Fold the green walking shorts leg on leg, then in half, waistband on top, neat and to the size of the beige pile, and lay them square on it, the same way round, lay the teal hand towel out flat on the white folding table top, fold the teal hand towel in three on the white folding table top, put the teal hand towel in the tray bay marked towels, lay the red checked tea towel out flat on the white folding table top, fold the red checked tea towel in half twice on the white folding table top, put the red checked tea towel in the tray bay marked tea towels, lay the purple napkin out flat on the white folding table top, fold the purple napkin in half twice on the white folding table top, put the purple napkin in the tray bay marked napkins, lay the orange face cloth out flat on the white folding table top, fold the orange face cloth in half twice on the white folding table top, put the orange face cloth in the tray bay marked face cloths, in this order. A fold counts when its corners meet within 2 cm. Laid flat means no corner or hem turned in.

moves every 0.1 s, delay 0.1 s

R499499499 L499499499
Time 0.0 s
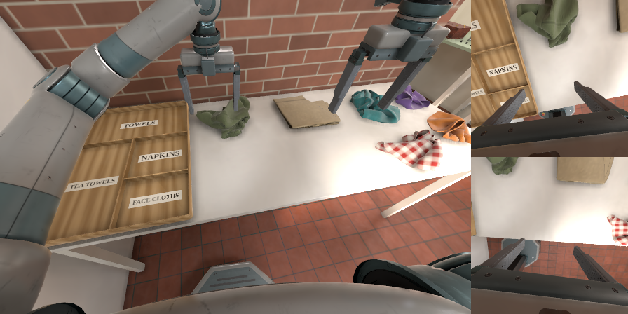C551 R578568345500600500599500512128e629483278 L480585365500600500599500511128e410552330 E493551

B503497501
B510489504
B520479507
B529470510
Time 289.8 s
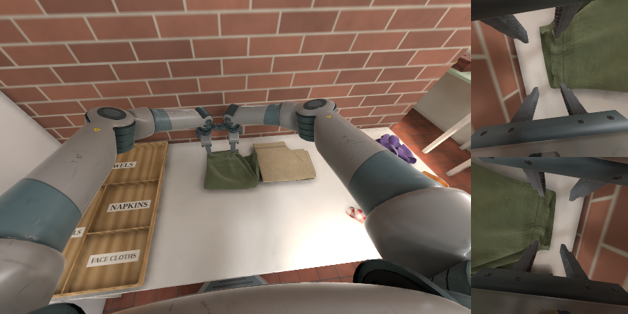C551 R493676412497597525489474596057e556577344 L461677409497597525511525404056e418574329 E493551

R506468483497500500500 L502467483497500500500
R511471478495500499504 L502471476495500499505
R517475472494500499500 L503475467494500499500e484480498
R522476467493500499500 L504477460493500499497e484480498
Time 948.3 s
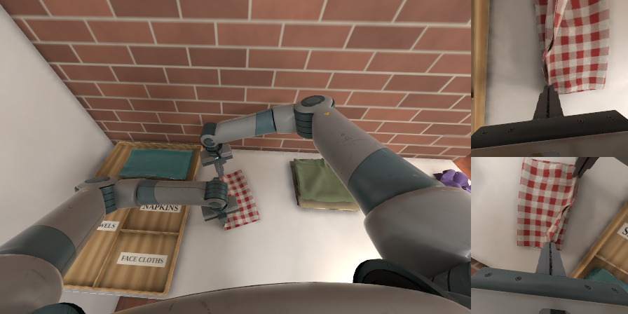C551 R480675362507600502405507470003e553576345 L486689311504600501595496530003e399615304 E493551

hold
hold
hold
hold
hold
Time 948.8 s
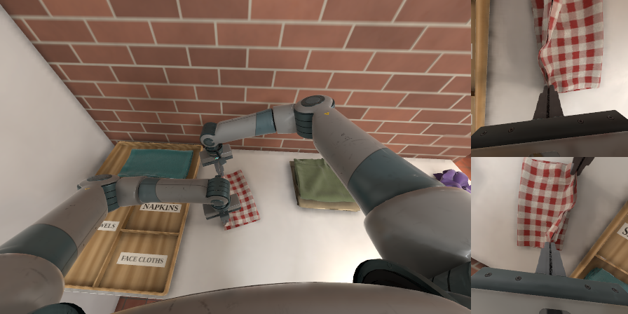C551 R480675362507600502405507470003e553576345 L487686312504600501595496530003e400615305 E493551

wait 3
R502496500 L504491501e504493507
R503493502 L510481503
R507490505500500501500 L518470505
R511487507 L524463507
R515486509 L529460508500500499500
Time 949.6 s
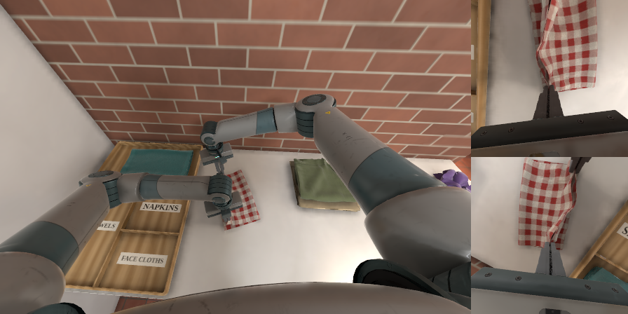C551 R481673363507600502405507470003e554575345 L489682313504600501595496530003e403612308 E493551

R517485510500500501500 L531460509
R520484511e518487502 L533462509
R521482510500500501500 L534464509
R527478511 L536467509
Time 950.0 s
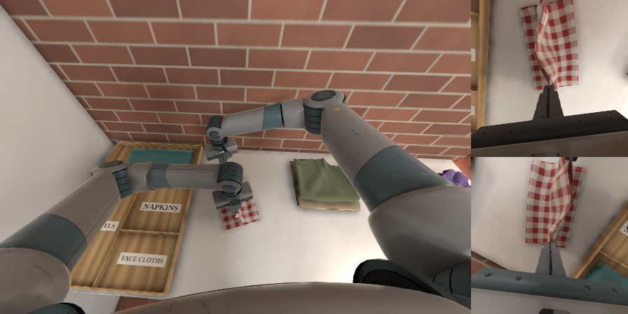C551 R486669366506600501405506470003e559572346 L498670316505600501595495530003e411608314 E493551

R532476511 L539469511e539482518
R538472513500500501500 L542471512e543481517
R542471514 L545473513500500501500
R544474515499500501500 L545477513
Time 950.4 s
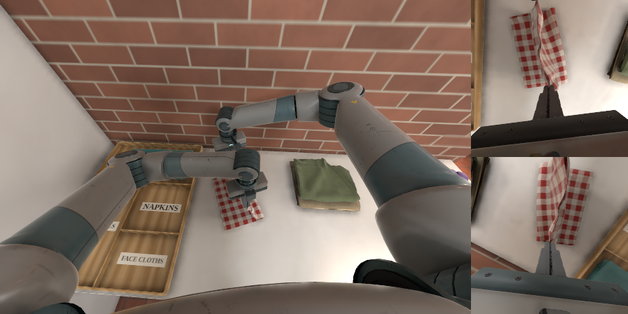C551 R496662371505600502405505470003e572565346 L512659320504600501595495530003e427602321 E493551

R545480516 L545483513
R545490515 L545492513
R545499515 L545500512
R544508514500500500500e531503491 L545508514
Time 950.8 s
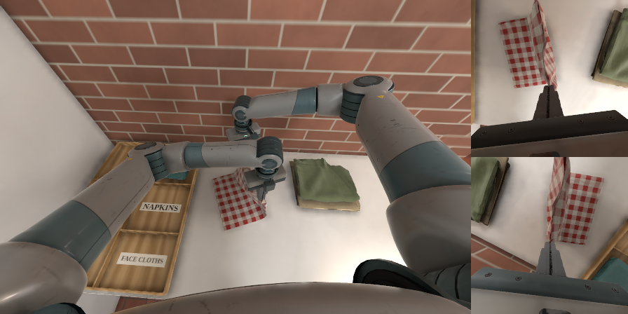C551 R508656375504600501405504470003e581562344 L524655324503600501595497530003e438599323 E493551

R544516514e527506491 L544515515
R543522514501500499500 L542520515501500499500
R541526514501500498500 L539524513502500497500
R537531512501500496500 L535530511502500496500
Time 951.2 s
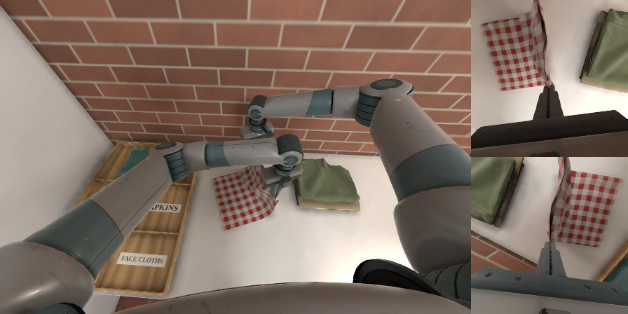C551 R524661381504600501405504470003e591565341 L540660329503600500595497530003e454599321 E493551

R533533509502500495500 L531534509503500494500
R526531506502500495500 L525533508502500494500
R519527503502500496500 L518528506502500495500e510512492
R511517501 L510518504
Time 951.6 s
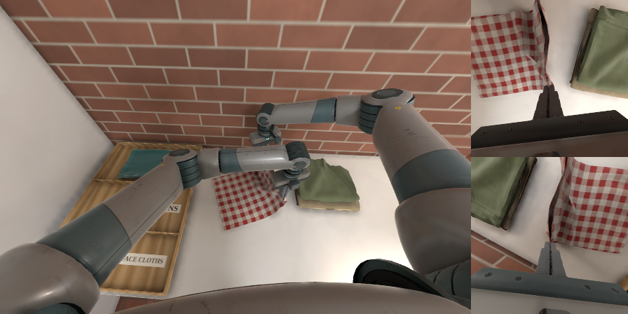C551 R533671384508600502405508470003e593569339 L548669332507600502595493530003e459603318 E493551

R505509500501500498500
L501503499
hold
hold
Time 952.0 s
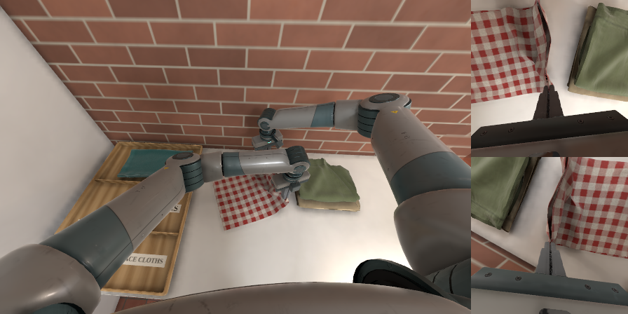C551 R536675384510599503405510470003e593571339 L551673333510599503595490530003e461604317 E493551

hold
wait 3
R498498498 L498498499
hold
hold
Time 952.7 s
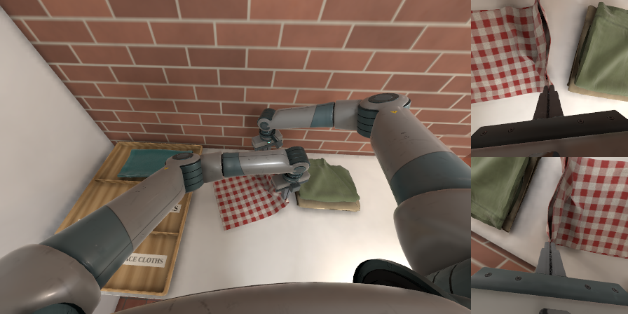C551 R536675384510599503405511470003e593571339 L551673333510599503595490530003e461604317 E493551

L499499499
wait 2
R494495496 L492495497
R487492494 L484491495
R477487491e487493506 L474487492
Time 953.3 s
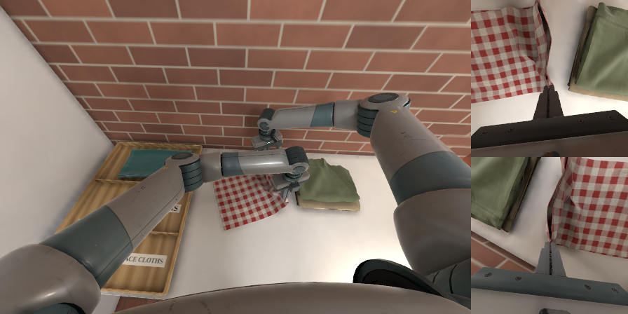C551 R535674384510599503405511470003e592571339 L550673333510599503595490530003e460604317 E493551

R469484489500501500500 L467484489
R465481488 L462481487500501499500e462497507
R464479488500501499500 L461478487e459495507
R464478487500500498500 L461477487500501498500e458494506
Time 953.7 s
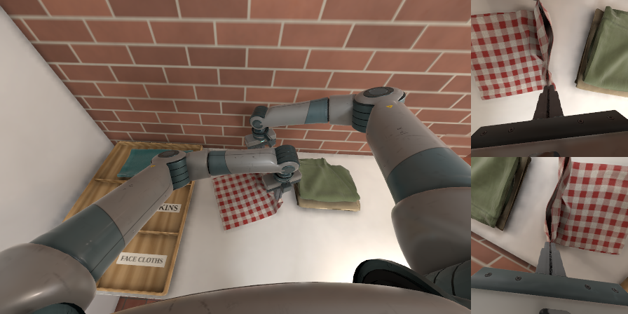C551 R526669381510599503405511471003e589568341 L541668330511599503595489529003e451604319 E493551

R464479487501500497500 L462479488500500498500
R463485487501500497500 L462485488501500497500
R462492488501500496500 L463493488501500497500
R462503488501500495500 L463504488501500496500
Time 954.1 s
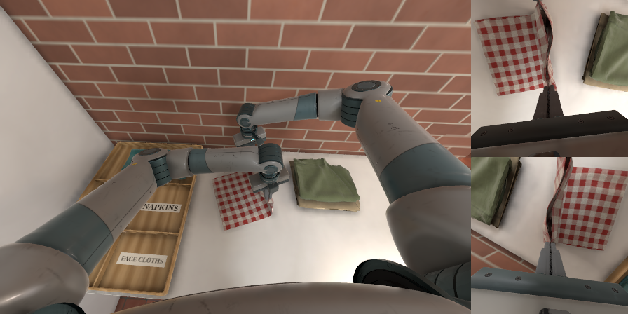C551 R515664377513599504405514471003e580565344 L529662326513599504595486529003e437603321 E493551

R462511489502500495500 L465513487501500495500
R463519488502500494500 L465519488501500494500
R465523489502500494500 L466523488501500494500
R467527488502500494500 L468525489502500494500e453516479
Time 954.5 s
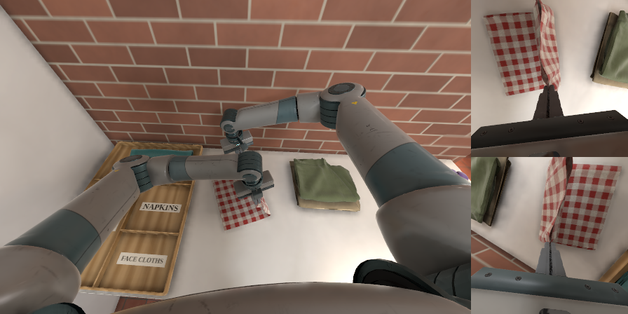C551 R503669374520598505406520471003e564569346 L517667323519598506594480529003e420609316 E493551

R470530489502500494500 L470527490502500494500e455515478
R471530490503500493500 L472528490502500493500e456515476
R472529491503500493500 L473528490502500493500
R472526491503500492500 L472529490503500492500
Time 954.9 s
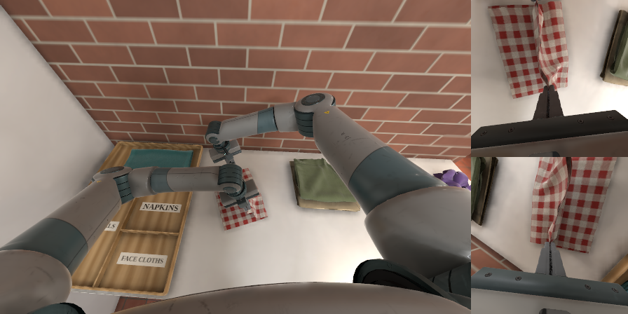C551 R495677371526596507408527472003e553574345 L509675320525596507592474528003e410612311 E493551

R472524491503500492500 L472528489503500491500
R475519492503499493500 L475524489503500492500
R480514493503499494500e460513488 L480518491502500493500
R488508495 L488511493
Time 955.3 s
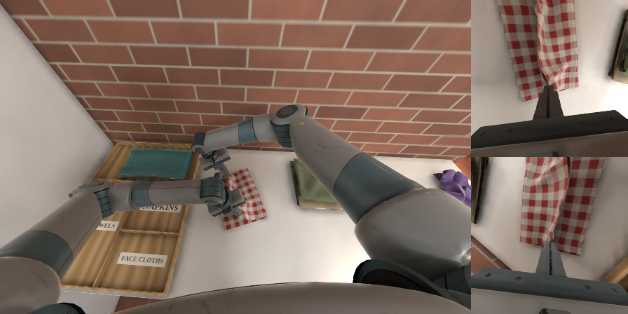C551 R487685369534594510411535472003e538581342 L501683317534594510590465527003e396617301 E493551

L494506497
hold
hold
hold
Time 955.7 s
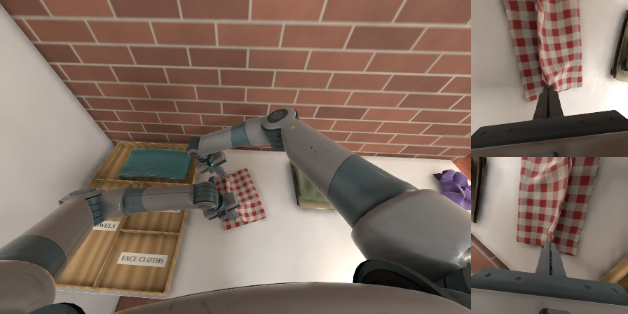C551 R484687368536593511412538473003e532583340 L499686316536593511589462527003e391619296 E493551

hold
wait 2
L502499499
R502499500
hold
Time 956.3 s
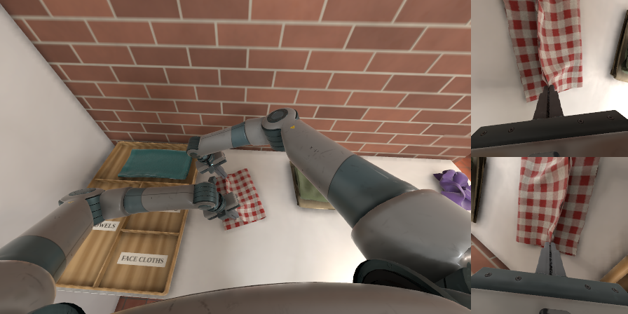C551 R484687368536593511411538473003e532583340 L498686316536593511589462527003e391619296 E493551

hold
hold
R499501498500500499500 L498501499501500499500
R496502497501500497500 L495503499501500497500
R491505496501500496500 L491505497502500496500
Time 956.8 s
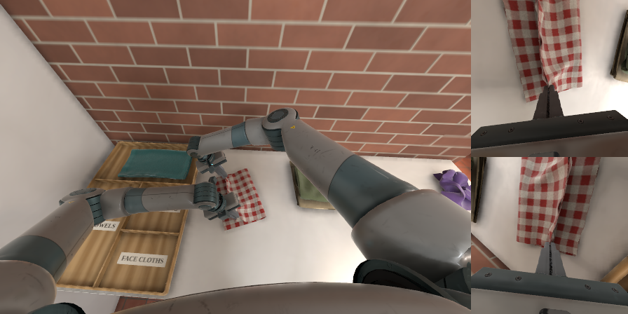C551 R484687368536593511412538472003e531584340 L498686316536592511588462527003e390619295 E493551

R488505495502500494500 L488506496502500494500
R487507495502500493500 L486507495502500493500
R486507494503500493500 L485508495502500493500
R486507494503500493500 L485508496503500492500
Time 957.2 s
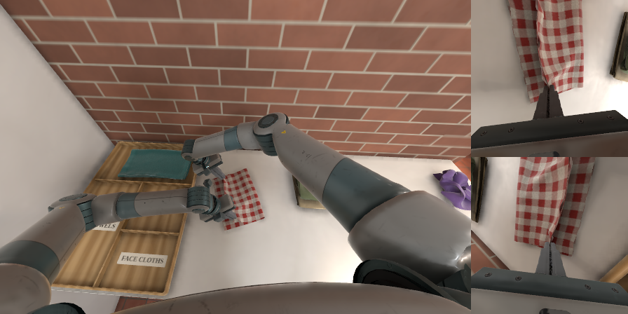C551 R481689367542590512414544473003e522587336 L495688315542590512586456526003e383620289 E493551

R487506495503500493500 L485508496503500492500
R489505495502500493500 L488507496502500493500
R491503496502500494500 L490505496502500494500
hold
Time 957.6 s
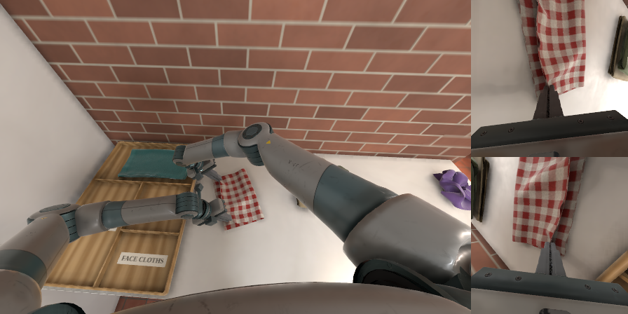C551 R476691366549586514418551475003e512591330 L490691315549586515582449525003e376620283 E493551

hold
hold
hold
hold
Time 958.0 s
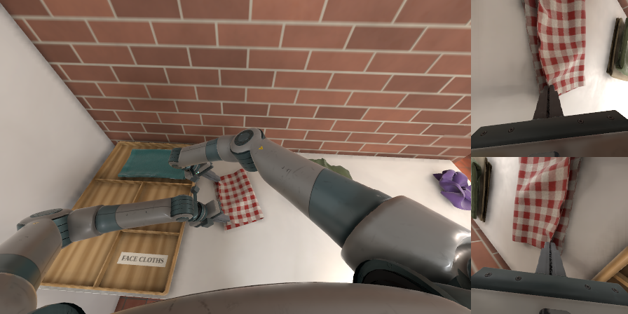C551 R475692366551585515419553475003e510592328 L489692314551585515581447525003e375620281 E493551

hold
R497500498 L501500495e499498502
R494501497 L501501492
R494501497 L501501492
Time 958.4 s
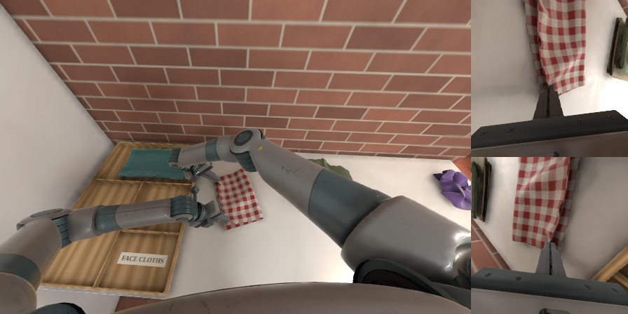C551 R475692366551585515419553475003e510592328 L489692314551585515581447525003e375620281 E493551

R496500497
R499499498
hold
hold
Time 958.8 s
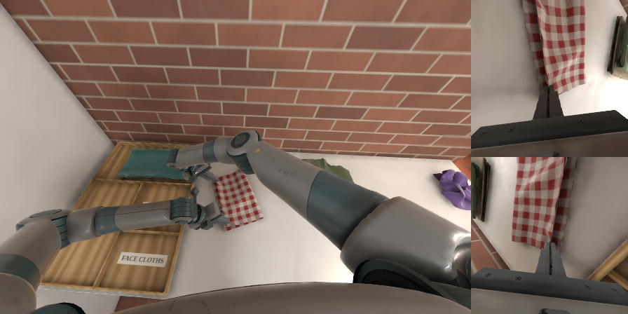C551 R473692365551585515419553475003e507592327 L489692312551585516581447525003e374620281 E493551

hold
R496497498500500500514 L497498497500500500515
R491495496500500501529 L492495495500500501529
R488494495498500506500 L488493494498500506500
R488492495497500512500 L486492494496500512500
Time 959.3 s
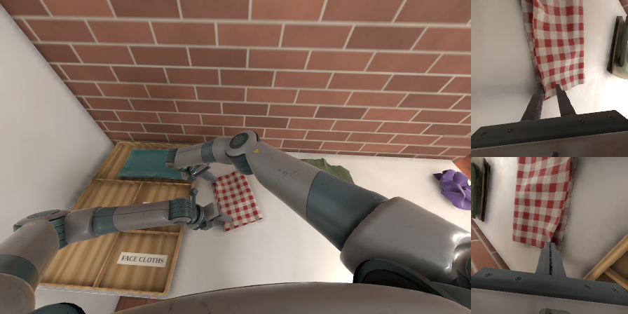C551 R471691364550585515418552475003e506592326 L487691311550585515582448525032e373619280 E493551

R492489497495500517500 L490489496495500517500
R495485497494500520500 L493486497494500520500
R498480497493500522500 L497481499493500522500
R499475497493500522500 L499477499493500522500
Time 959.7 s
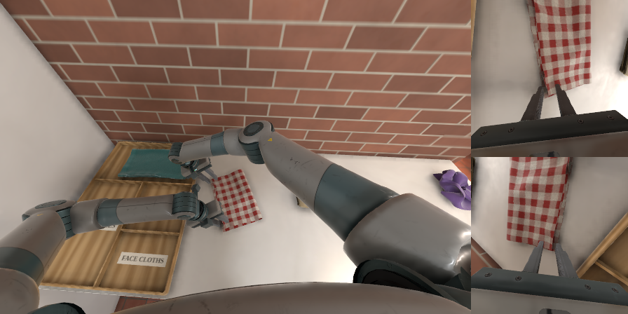C551 R469688364533594510410534472032e520587335 L484687310533594510590465528032e379616289 E493551

R500475497494500519500 L501476500494500520500e539485545
R502477499495501515500 L502478500496500516500e534485537
R502484499497501510500 L501484500e523489525
L501491500499500506500
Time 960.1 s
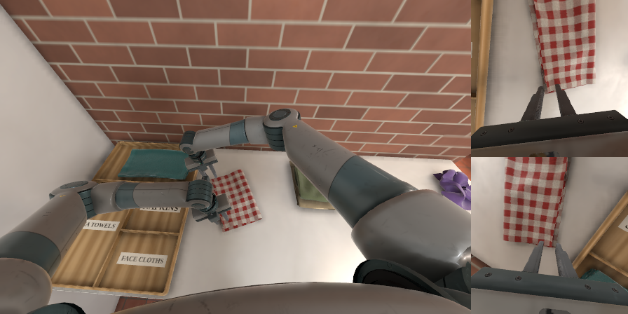C551 R468682363517598505406517471032e532583340 L484681310517598505594482529032e387613299 E493551

L500496499
hold
hold
hold
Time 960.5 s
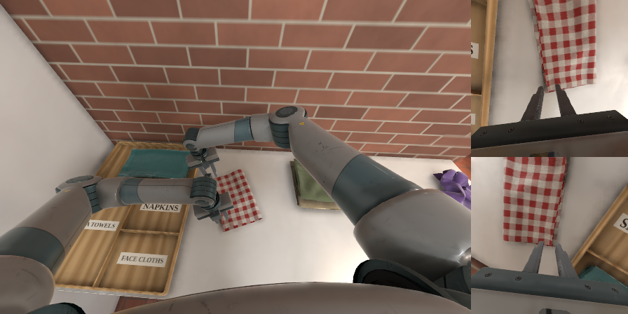C551 R468680363514599504405514471032e536582341 L484680311513599504595486529032e391612302 E493551

R510497494500504501504 L502499498500505501504
R519494490500508503500 L503498498499509502500
R531491484500514504500 L504498497499515504500
R538490481500519505500 L504497496500519506500
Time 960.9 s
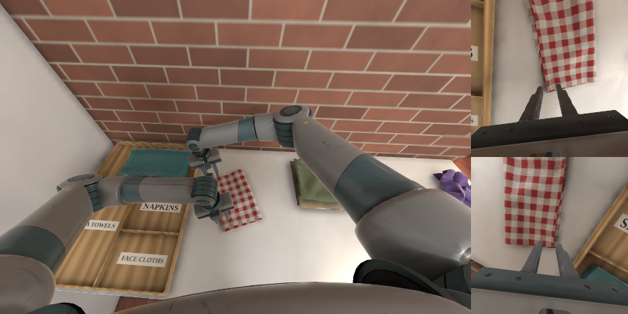C551 R471679362512599504404513476036e540582342 L485679310513599503596487524036e392611303 E493551

R542490477499521506500 L504497495500521506500
R543491475499523506500 L504497495500523506500
R542492473499523507500 L504497495500523506500
R541494472499523506500e558501496 L503497496500523507504
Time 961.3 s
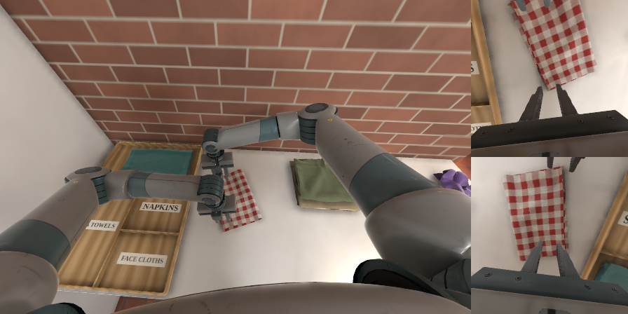C551 R485676354505600501400505501036e561581343 L485679309506600501600494498036e397607309 E493551

R540496471499523506500e554502493 L503498496500523506500
R538498471500523504504 L503499497500523505500
R537499470500524503500 L503499498500524504500
R536500469500524502500 L502500497501524503500
